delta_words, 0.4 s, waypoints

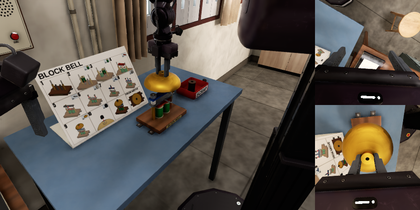R 19 336 741, 0 100 0, 75 0 -66, 31. L -220 225 205, 0 100 0, -29 0 -96, 110. Base. Camera 1382, 0 56 83, 100 0 0

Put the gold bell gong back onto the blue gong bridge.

R down 2 near 1 close 9 L right 0 tipaway 0 B500500500
